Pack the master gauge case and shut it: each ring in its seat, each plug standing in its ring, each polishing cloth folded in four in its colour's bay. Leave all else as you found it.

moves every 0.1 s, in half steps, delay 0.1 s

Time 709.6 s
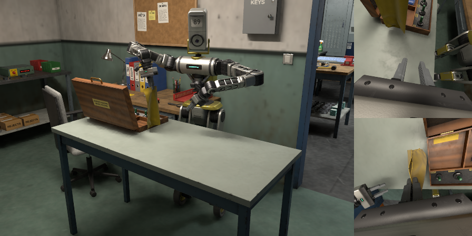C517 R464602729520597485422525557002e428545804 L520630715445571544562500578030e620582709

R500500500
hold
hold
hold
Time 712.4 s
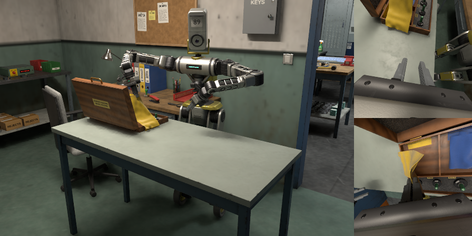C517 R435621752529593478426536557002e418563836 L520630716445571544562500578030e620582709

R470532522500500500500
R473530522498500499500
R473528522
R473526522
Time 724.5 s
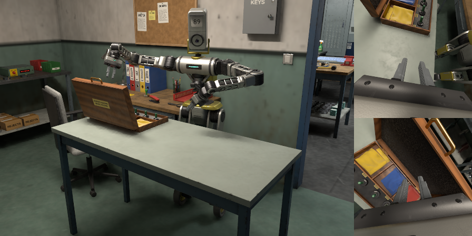C517 R390588767484585449416461462026e421569857 L520630715445571544562500578030e620582709

R500498500500498500503
hold
R500500500
R500500500500502500495
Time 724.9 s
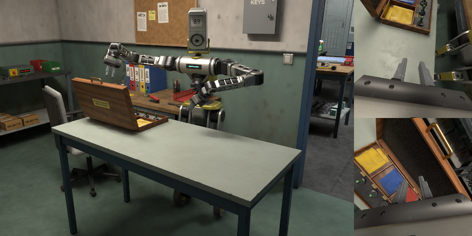C517 R390587767484584449417460461029e421569857 L520630716445571544562500578030e620582709

hold
R500500500500500500500
hold
hold
R492490491499494502500
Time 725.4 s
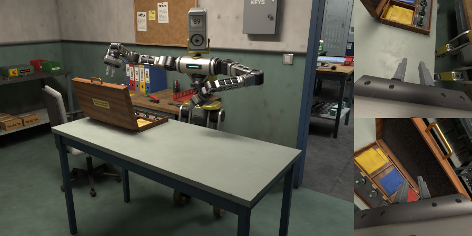C517 R390587767484584449417460461024e421569857 L520630716445571544562500578030e620582709

R486478483496486505500
R483468474495480509500
R479462469494476510500
R473458464494474510500
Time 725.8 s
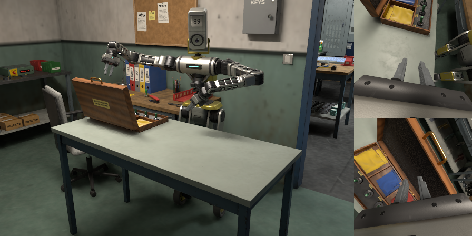C517 R387582762486582445424456453024e420566852 L520630716445571544562500578030e620582709

R469460460494472510500
R465466452494474510500
R462472446492476509500e497468439
R465482446493478508500
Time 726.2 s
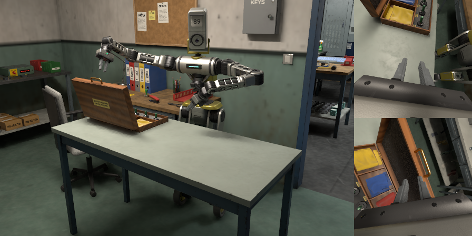C517 R380574752493579439438448441024e419560840 L520630716445571544562500578030e620582709

R470492453495484509500
R476500463496488507500
R480502475497492503500
R489500485
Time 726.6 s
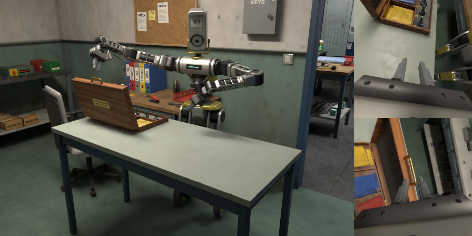C517 R374572743497576435448443436024e419557829 L520630715445571544562500578030e620582709

R497500495499500502500
hold
hold
hold
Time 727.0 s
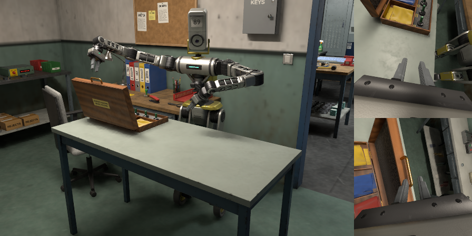C517 R373573742497576435449443436024e419557828 L520630716445571544562500578030e620582709

R502508494
R505516488500500500497
R507524485500500500507
R510528482
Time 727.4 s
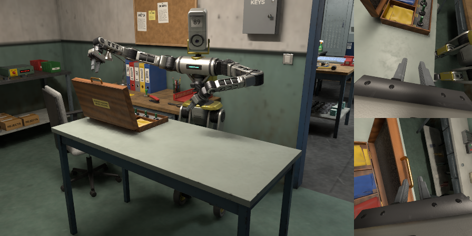C517 R373574741497576435449443436021e419558828 L520630716445571544562500578030e620582709

R510530479
R505532476
R502532473
R501532472
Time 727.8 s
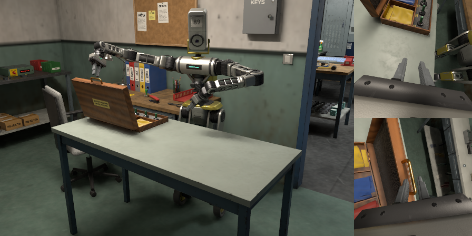C517 R375582735497576435449443436021e418561826 L520630716445571544562500578030e620582709

R500524479
R498516487
R498506493
hold
